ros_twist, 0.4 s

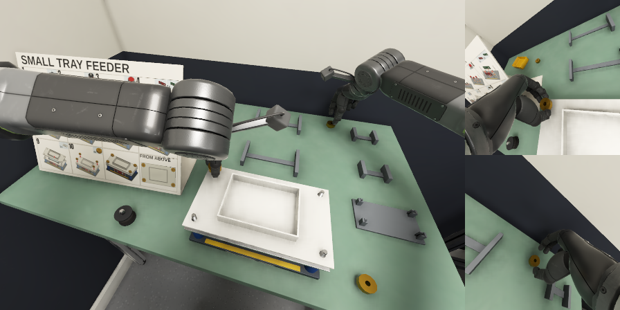R 727 -337 45, 0 0 -100, 96 -26 0, 39, tips 15 20 124, 23 74 125, 6 74 125, -10 40 66, -22 39 59. L 454 45 105, 2 -1 -100, -97 -25 -2, 20, tips 14 -26 124, 24 -63 126, 6 -61 125, -10 -43 56, -22 -42 51. Base. Head 1 35. Camera 180 0 422, 69 1 -72, 1 -100 0

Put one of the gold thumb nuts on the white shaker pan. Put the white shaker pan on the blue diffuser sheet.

right_twist: {linear: {x: 0.001, y: -0.001, z: -0.008}, angular: {x: 0.00, y: 0.00, z: 0.00}}
right_gripper: {position: 0.036}
right_thumb: {thumb_x: 0.000, thumb_y: 0.008, thumb_z: 0.000}
right_index: {index_x: 0.000, index_y: -0.009, index_z: 0.000}
right_middle: {middle_x: 0.000, middle_y: -0.008, middle_z: 0.000}
right_ring: {ring_x: 0.000, ring_y: 0.000, ring_z: 0.000}
right_little: {little_x: 0.000, little_y: 0.000, little_z: 0.000}
left_twist: {linear: {x: 0.000, y: 0.000, z: 0.000}, angular: {x: 0.00, y: 0.00, z: 0.00}}
left_gripper: {position: 0.005}
left_thumb: {thumb_x: -0.004, thumb_y: 0.013, thumb_z: 0.005}
left_index: {index_x: 0.003, index_y: -0.008, index_z: 0.004}
left_middle: {middle_x: 0.000, middle_y: -0.004, middle_z: 0.002}
left_ring: {ring_x: 0.000, ring_y: 0.000, ring_z: 0.000}
left_little: {little_x: 0.000, little_y: 0.000, little_z: 0.000}
cmd_vel: {linear: {x: 0.000, y: 0.000}, angular: {z: 0.000}}
head: {pan: 0.00, tilt: 0.00}
